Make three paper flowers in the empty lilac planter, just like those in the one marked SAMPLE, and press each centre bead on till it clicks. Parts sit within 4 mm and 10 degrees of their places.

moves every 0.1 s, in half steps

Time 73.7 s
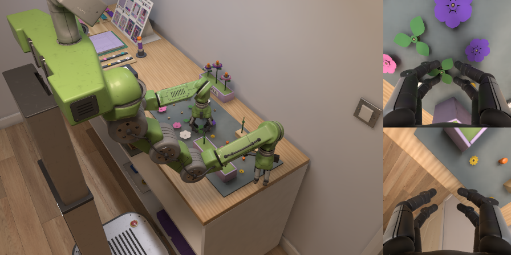C544 R570772465502600498520501598040t518472647i518528646m482528647r482472646e500733445 L512790551500600499600500495028t518522646i518478647m482478647r482522647e439725526

hold
L497500500
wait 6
Lt500495500i500506500m500505500r500495500
hold
Lt500495500i500506500m500505500r500495500
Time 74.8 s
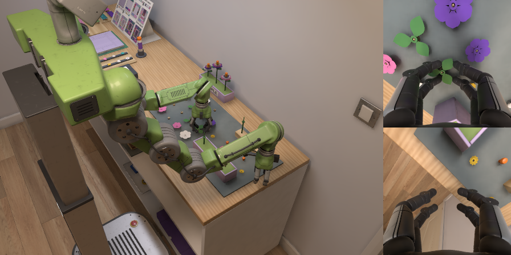C544 R570772465502600498520501598040t518472647i518528646m482528647r482472646e500733445 L512790551500600499600500495020t518518647i518482647m482482647r482519647e439725527

Lt500499500i500501500m500505500r500495500
Lt500498499i500504498m500503499r500497499
Lt500497499i500505498m500503498r500496498
hold
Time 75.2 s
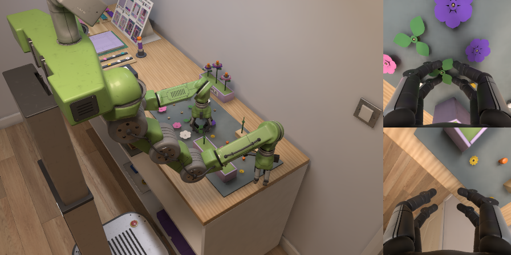C544 R570772465502600498520501598040t518472647i518528646m482528647r482472646e500733445 L512790551500600499600500495019t518518647i518483647m482483646r482518647e439725527

Lr500497499
hold
hold
L496498499
